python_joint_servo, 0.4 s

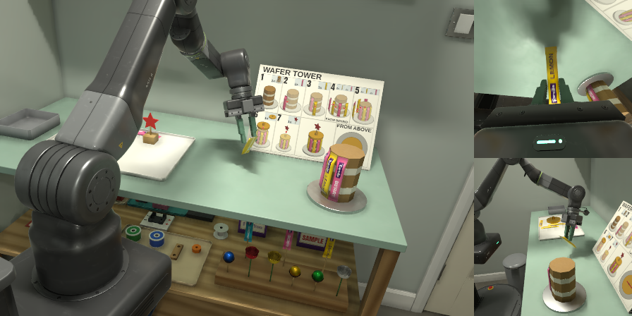R joints -5 56 64 -21 75 -29, 646 -82 108, -20 -36 -91, 69 -71 13, 23. Torso joints 430. Base. Camera -304 -429 561, 82 33 -46, 41 -91 9
arm.servo_j([-0.094, 0.970, 1.122, -0.362, 1.315, -0.505])
arm.gripper.move(0.023)
torso.move(0.430)
base.move(0.000, 0.000, 0.000)

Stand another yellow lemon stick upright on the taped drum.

arm.servo_j([-0.026, 1.098, 0.980, -0.595, 1.486, -0.675])
arm.gripper.move(0.018)
